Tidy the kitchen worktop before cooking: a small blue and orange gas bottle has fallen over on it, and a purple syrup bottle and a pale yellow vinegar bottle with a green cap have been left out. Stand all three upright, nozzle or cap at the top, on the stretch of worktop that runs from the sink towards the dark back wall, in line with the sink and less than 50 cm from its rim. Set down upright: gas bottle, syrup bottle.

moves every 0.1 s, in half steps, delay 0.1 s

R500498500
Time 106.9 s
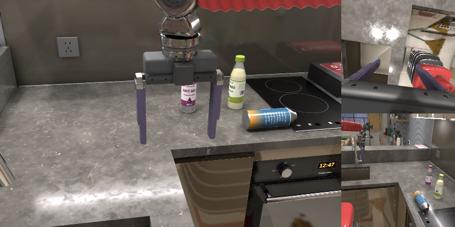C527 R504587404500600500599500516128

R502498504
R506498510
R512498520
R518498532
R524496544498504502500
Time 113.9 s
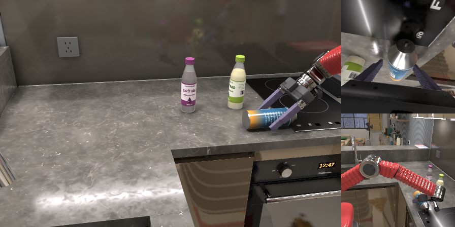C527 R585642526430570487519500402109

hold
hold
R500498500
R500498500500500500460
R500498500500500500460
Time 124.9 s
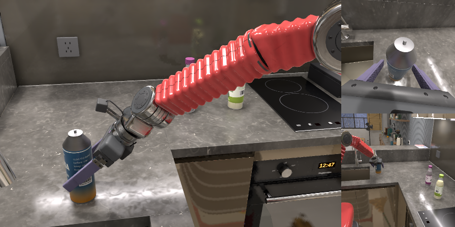C527 R442629431430571509514500599102

R528472496
R538462494
R546452494
R554442492
R556438490
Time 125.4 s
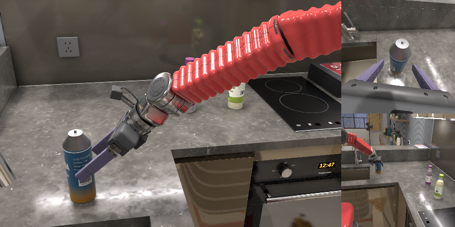C527 R451620430430570510514500599102

R552444490
R542456492
R528468496
R518480498
R508490500
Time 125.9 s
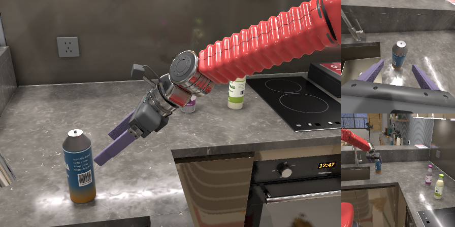C527 R462608428430570510514500599102

hold
hold
R506496502
R516492508
R530486518500502500500
R540484526500504500500
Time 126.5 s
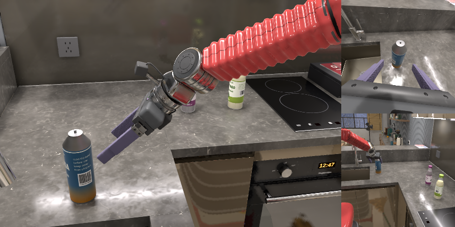C527 R464607429430571510514500599102

R554480540500506500500
R562478554500510500500
R564480564500514500500
R564484568500516498500
R562486572500516498500
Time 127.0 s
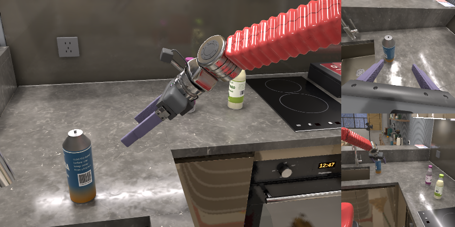C527 R478603440430570514521501598102

R560484574502518498500
R558486576502520500500
R556486576500522500500
R556488580500522500500
R554490582502522498500
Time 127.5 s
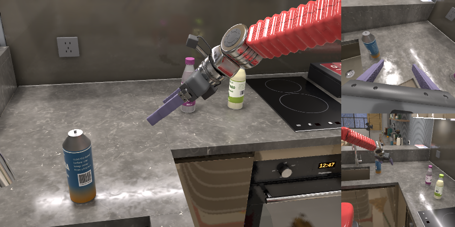C527 R494599460434571526537501593102

R554494582502522498500
R554496582500522500500
R552494584500522500500
R550494584500522500500
R546496584502522498500
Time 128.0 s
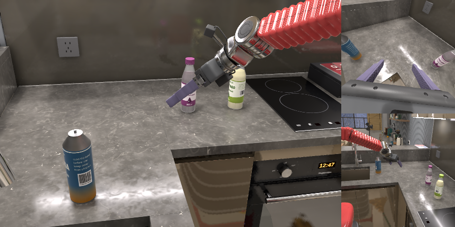C527 R508598482440571538554501584102

R544500586502524498500
R542500588502524500500
R542502590500522500500
R540502588500522500500
R538504588502522500500
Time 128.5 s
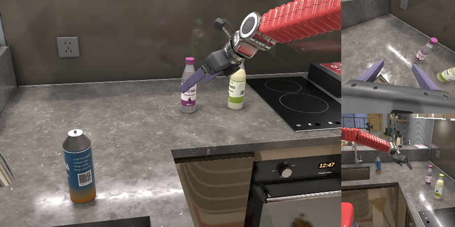C527 R520598505449571549570501572102

R532508588502520500500
R526512588500520500500
R520514582500518500500
R516514576502516500500
R508514568502512500500
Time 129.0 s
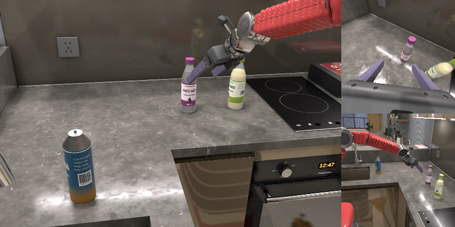C527 R528601529459571557582501558102

R500512558502508500500
R496512544
R494510534502504500500
R494508524
R494504512
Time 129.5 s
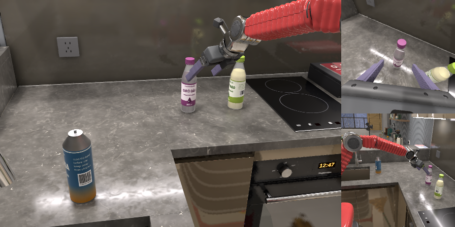C527 R528605543463571560585500552102

hold
R500496500
R500498500
hold
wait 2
R498500502
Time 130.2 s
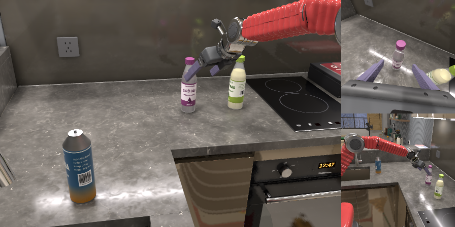C527 R527606545463571561586500552102

R496504504500500500497
R494512510
R490518516
R486526524
R482530528
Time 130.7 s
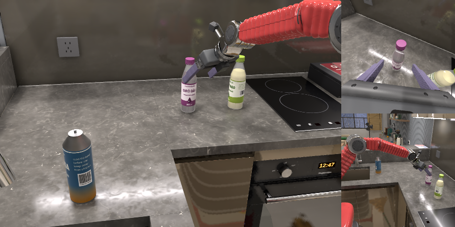C527 R526610548463571560586500552099

R480538532500500500494
R478540534500500500492
R480538534
R482532530
R484528526
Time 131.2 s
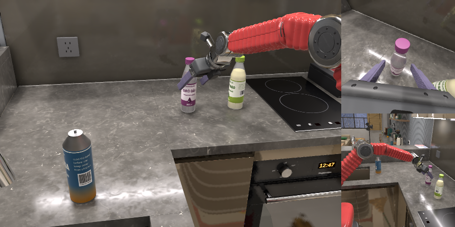C527 R520620557464571560586500552091

R484524522502500500497
R488518516
R492512512
R494506508
R496504504
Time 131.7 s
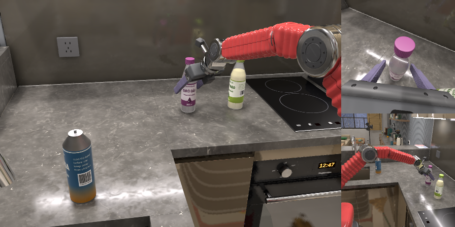C527 R517626562464571561586500552088

hold
R500498500
R500498500500500500460
R500498500500500500460
R500496498500500500460
R500496498500500500460
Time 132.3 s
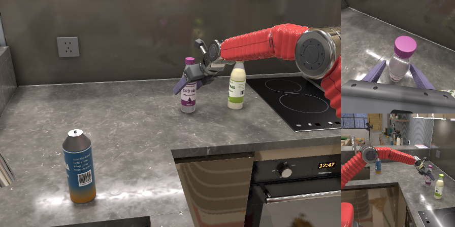C527 R517627562464571561586500552082

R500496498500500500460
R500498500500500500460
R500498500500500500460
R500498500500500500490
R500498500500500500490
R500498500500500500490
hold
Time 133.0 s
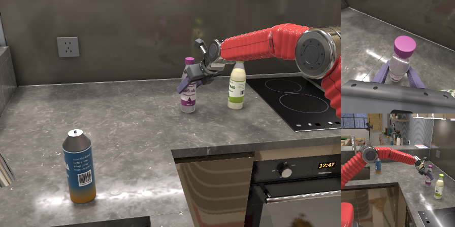C527 R517627562464571560586500552055

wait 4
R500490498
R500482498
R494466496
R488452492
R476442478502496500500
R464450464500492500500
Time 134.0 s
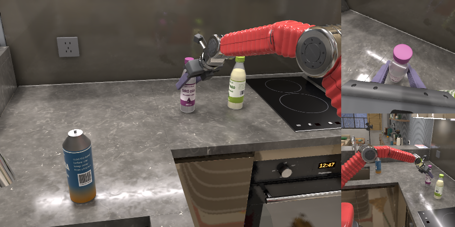C527 R515621561464571561586500552056

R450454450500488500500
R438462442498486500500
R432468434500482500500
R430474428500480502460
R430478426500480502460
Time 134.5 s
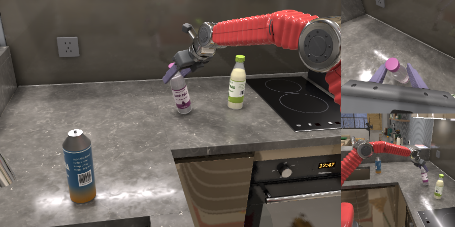C527 R502611548457571556579499561064

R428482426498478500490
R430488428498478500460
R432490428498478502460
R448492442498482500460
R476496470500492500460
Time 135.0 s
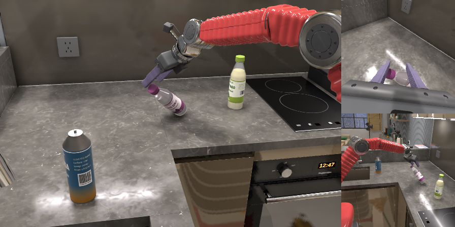C527 R483607529447571547566500575058

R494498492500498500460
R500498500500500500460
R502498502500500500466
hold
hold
